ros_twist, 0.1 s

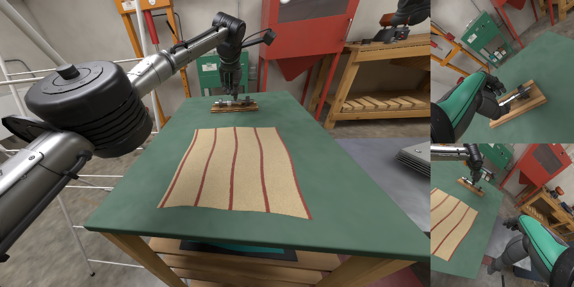R 478 -135 1083, 0 0 -100, 100 0 0, 96, tips 15 -12 123, 21 106 124, 4 106 125, -13 107 122, -28 104 102. L 822 101 907, 5 2 -100, -99 -15 -5, 28, tips 15 -25 124, 21 -68 125, 4 -69 125, -13 -69 122, -27 -71 110. Base. Camera 275 24 1079, 77 26 -58, 24 -96 -11

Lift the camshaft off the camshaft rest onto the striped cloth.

right_twist: {linear: {x: 0.000, y: 0.000, z: 0.000}, angular: {x: 0.00, y: 0.00, z: 0.00}}
right_gripper: {position: 0.096}
right_thumb: {thumb_x: 0.000, thumb_y: 0.000, thumb_z: 0.000}
right_index: {index_x: 0.000, index_y: 0.000, index_z: 0.000}
right_middle: {middle_x: 0.000, middle_y: 0.000, middle_z: 0.000}
right_ring: {ring_x: 0.000, ring_y: 0.000, ring_z: 0.000}
right_little: {little_x: 0.000, little_y: 0.000, little_z: 0.000}
left_twist: {linear: {x: 0.002, y: -0.003, z: -0.064}, angular: {x: -0.01, y: 0.03, z: 0.01}}
left_gripper: {position: 0.028}
left_thumb: {thumb_x: 0.000, thumb_y: 0.000, thumb_z: 0.000}
left_index: {index_x: 0.000, index_y: 0.000, index_z: 0.000}
left_middle: {middle_x: 0.000, middle_y: 0.000, middle_z: 0.000}
left_ring: {ring_x: 0.000, ring_y: 0.000, ring_z: 0.000}
left_little: {little_x: 0.000, little_y: 0.000, little_z: 0.000}
cmd_vel: {linear: {x: 0.000, y: 0.000}, angular: {z: 0.00}}
